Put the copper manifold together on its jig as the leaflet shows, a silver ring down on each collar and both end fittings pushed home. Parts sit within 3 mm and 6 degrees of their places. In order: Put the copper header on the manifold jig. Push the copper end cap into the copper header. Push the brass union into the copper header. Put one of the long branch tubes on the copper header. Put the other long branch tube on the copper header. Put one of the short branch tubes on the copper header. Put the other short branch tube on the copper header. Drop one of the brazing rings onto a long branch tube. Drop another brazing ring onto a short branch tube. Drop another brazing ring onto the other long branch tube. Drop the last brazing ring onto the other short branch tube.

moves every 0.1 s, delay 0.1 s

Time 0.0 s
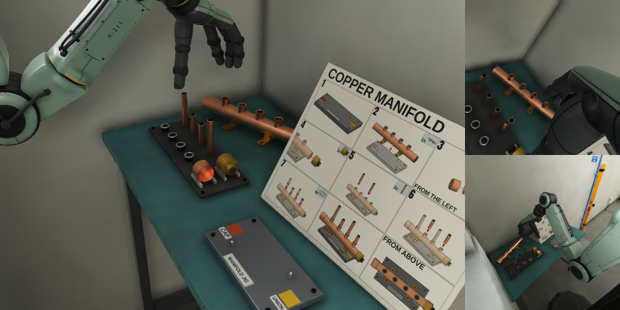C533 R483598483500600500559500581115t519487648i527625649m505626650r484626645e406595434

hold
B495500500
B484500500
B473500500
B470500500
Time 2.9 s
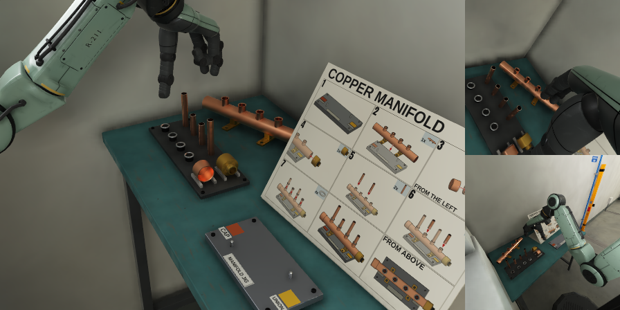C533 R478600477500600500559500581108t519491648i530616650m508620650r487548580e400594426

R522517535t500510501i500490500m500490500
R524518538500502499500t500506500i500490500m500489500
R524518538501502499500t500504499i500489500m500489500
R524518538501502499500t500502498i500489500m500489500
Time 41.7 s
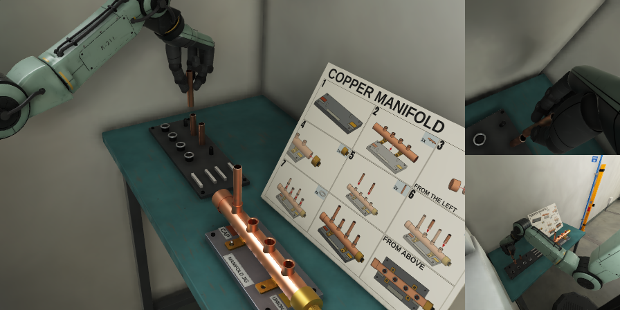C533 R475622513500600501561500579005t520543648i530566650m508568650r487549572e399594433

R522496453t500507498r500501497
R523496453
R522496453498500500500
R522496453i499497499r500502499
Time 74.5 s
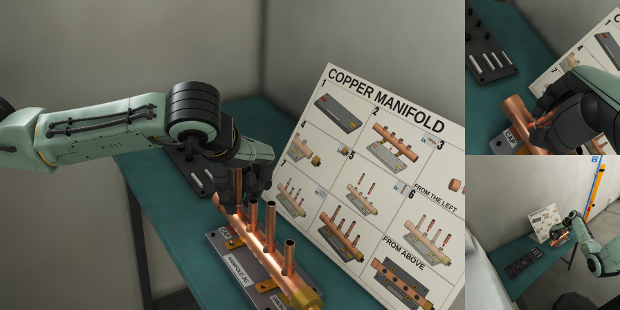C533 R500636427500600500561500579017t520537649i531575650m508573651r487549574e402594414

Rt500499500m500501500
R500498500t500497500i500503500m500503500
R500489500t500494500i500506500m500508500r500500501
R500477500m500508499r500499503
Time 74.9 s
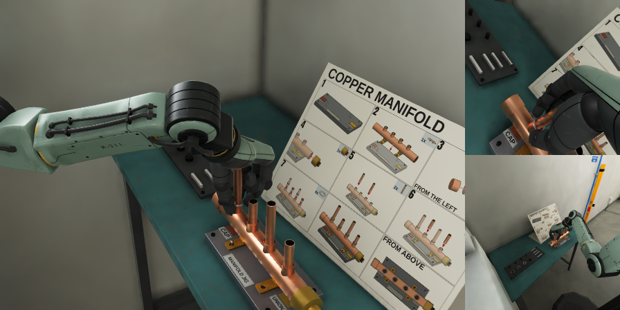C533 R500635427500600500561500579022t519535649i531577650m508575651r487549574e403594414

R500464500500499500500i500503500r500499504
R500454501m500502499r500499504
R500450502
R498451506
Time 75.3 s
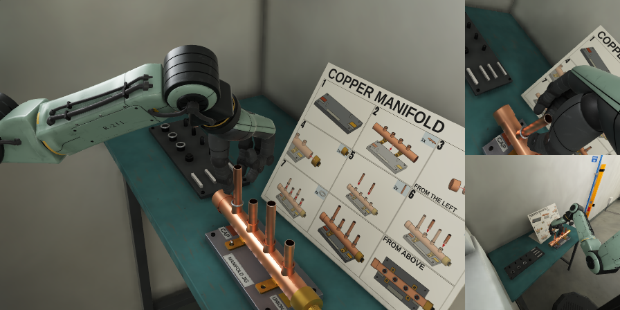C533 R500618427501600500561500579031t519531649i531582650m508582650r487548579e408592413

R492463520
R486479534
R482499542
R481514543
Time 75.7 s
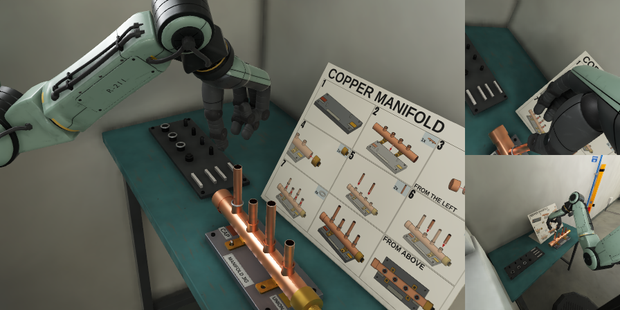C533 R496605437500600500561500579031t519531649i531582650m508582650r487548579e407593417

R480521543
R481522543
R481522543
R481522542
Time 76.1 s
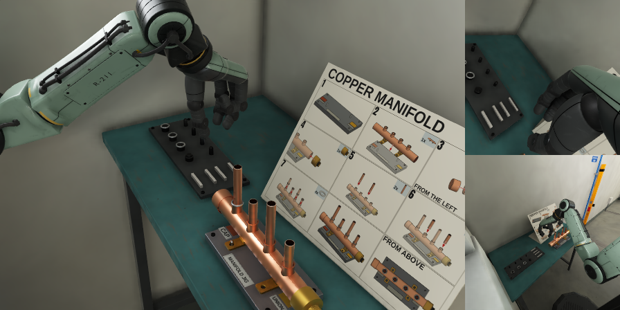C533 R487614456500600499561501579031t519531649i531582650m508582650r487548579e396595421

R481522542
R481522543
R481522543
R482522543
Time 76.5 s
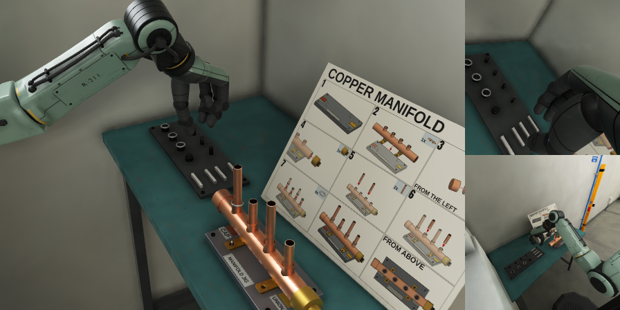C533 R479623475500600499561501579031t519531649i531582650m508582650r487548579e388596421

R481523543
R481524542
R484527538
R487531531
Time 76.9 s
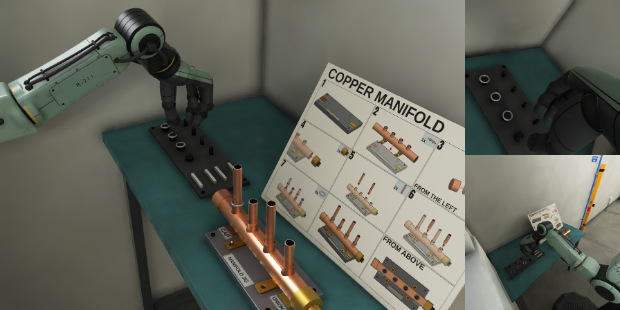C533 R471634493500600499561501579031t519531649i531582650m508582650r487548579e386596422

R492529518
R497524507
R499513502
R499504500
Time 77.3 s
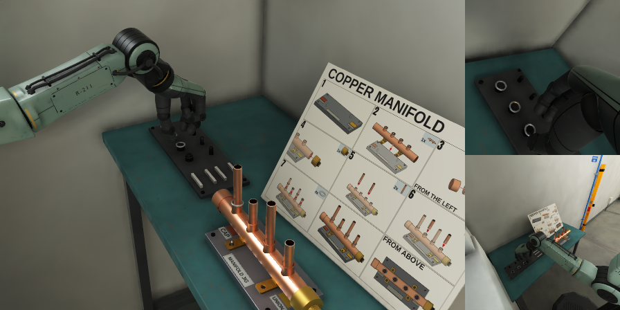C533 R468645500500600499561501579031t519531649i531582650m508582650r487548579e385596422

hold
hold
R501507500
R501513500t500504500i500498500m500499500
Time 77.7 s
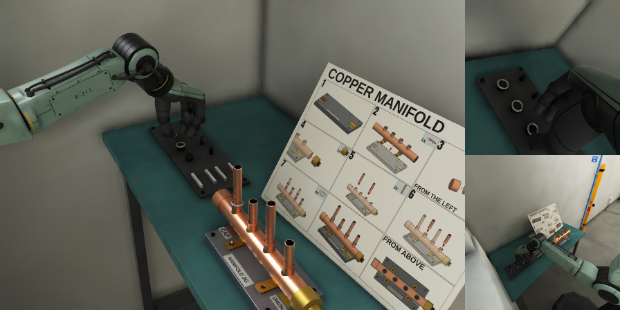C533 R467646500500600500561500579031t519531649i531582650m508582650r487548579e385596422

R500513500t500507500i500494500m500495500
R500510500
R499506499t500506500i500494500m500495500
Rt500506500i500494500m500495500
